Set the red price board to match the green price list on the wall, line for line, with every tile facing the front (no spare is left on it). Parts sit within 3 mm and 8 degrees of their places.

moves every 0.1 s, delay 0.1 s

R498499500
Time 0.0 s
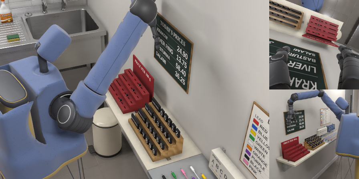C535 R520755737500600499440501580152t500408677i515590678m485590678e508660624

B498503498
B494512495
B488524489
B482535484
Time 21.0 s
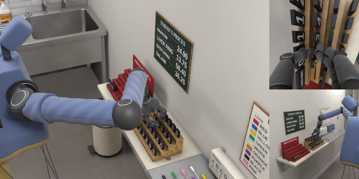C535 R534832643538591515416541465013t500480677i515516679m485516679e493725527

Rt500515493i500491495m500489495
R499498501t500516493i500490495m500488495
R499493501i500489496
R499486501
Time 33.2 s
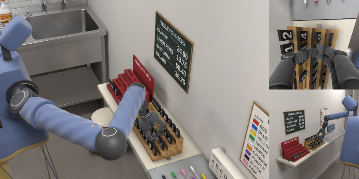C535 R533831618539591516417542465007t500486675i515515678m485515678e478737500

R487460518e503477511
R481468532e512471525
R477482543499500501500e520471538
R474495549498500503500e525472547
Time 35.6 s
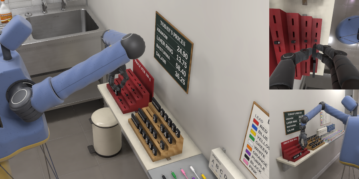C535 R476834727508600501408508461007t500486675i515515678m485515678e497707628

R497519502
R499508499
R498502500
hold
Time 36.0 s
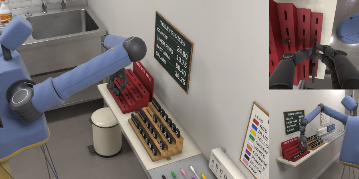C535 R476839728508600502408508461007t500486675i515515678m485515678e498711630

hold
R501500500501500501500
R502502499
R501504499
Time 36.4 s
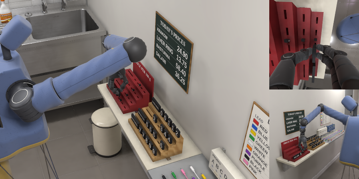C535 R476840728507600503408508461007t500486675i515515678m485515678e499712629

R499505500
R498506500
R499505500
R499505500
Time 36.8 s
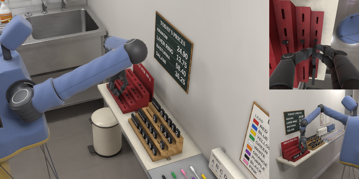C535 R476843728507600503408508461007t500486675i515515678m485515678e500713629

R499505500
hold
hold
hold
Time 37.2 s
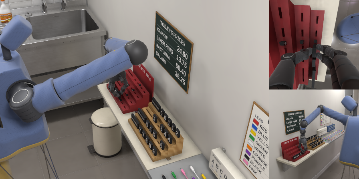C535 R476844728507600503408508461007t500486676i515515678m485515678e500714629

R498501500502500494500t500507498i500489496m500489496e497495504
R497502500504500488500t500506498i500490496m500490496
R496503500506500485500t500506498i500491496m500491496
R496504500506500484500t500506498i500492497m500492497
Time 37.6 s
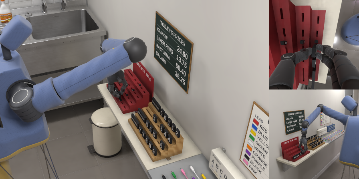C535 R476845727520598508410522462008t500484676i515515677m485515677e498711632

R497505499506500484500i500493497m500493497
R497504499506500486500t500506498
R498503500504500491500i500493498
Ri500494498m500494498
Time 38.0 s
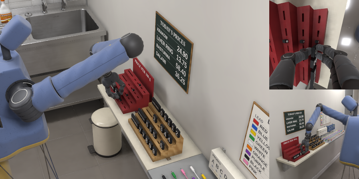C535 R475847727537591516416540464009t500483677i515515677m485515677e495710638

hold
R501499501500500499500
Rt500505498i500495498m500495498
Rt500501500i500498500m500498500
Rt500499500i500501500m500501500
Rt500497500i500502500m500502500
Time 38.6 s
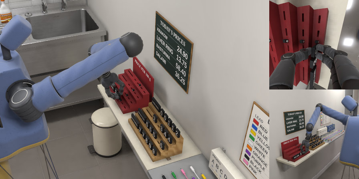C535 R475847727538591516416541464010t500483677i515516677m485516677e495710639

Rt500496500i500503500m500503500
Rt500494500i500504500m500504500
Rt500493501
Rt500492502
R500498501t500491502i500499500m500499500
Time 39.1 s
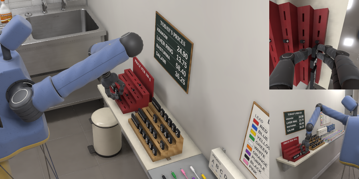C535 R475847727538591516416541464016t500483675i515521677m485521677e495710639

R500492501t500491502
R500484500t500490503
R499472498t500498500i500500501m500501500e496482487
R500463494t500502499i500501500e494475480
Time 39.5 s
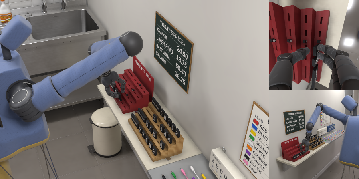C535 R476841727538591516416542464023t500474678i515520677m485520677e494705637

R508461483i500501500e499476465
R519466471i500501500e506482451
R527475462m500501501e510490442
R530484458e511497440
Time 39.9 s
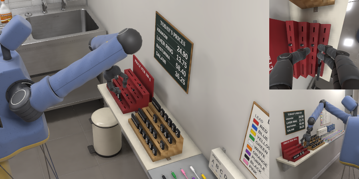C535 R483827716538591516416542464022t500476676i515521678m485521678e494696618

R531489457e510501439
R531489457e508503439
R531490457i500501500e506505438
R531490457e503506438
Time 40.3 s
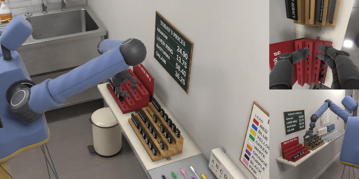C535 R497823697538591516416541464023t500476676i515521678m485522678e498697592

R532489457e501508438
R531489457e499510438
R531490456e496511439
R531490457e494512440
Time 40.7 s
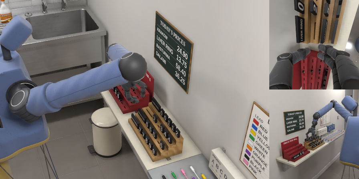C535 R511819679538591516416541464023t500476676i515522678m485522678e497700566

R531490457e492514442
R531492457e491516444
R531499459e492520450
R528506464e494521459
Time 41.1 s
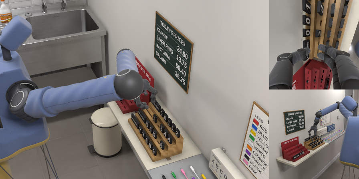C535 R524817660538591516416541464023t500476676i515522678m485522678e493706543

R519514477e498518474
R509516490
R501511499
R498503501
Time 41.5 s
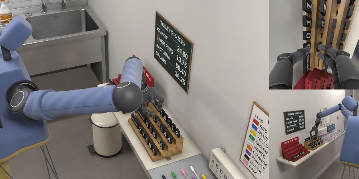C535 R530823654538591516416541464023t500476676i515522678m485522678e493711538

hold
hold
hold
hold
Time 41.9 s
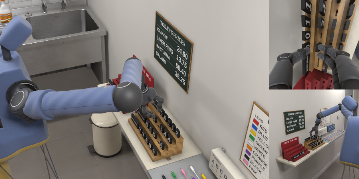C535 R530823654538591516416541464023t500476676i515522678m485522678e493711537

R499498502
hold
hold
hold
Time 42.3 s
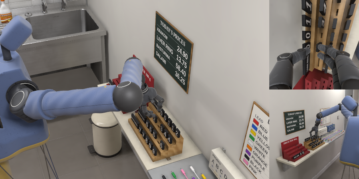C535 R530823654538591516416541464023t500476676i515522678m485522678e493711538

R498504500
R497510500
R498515500
R498517500e507520496
R498516499e507524494
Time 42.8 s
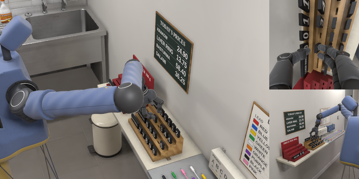C535 R530828654538591516416541464023t500476676i515522678m485522678e495716538

R499512499e506521494
R499506501
hold
R498499501500500499500
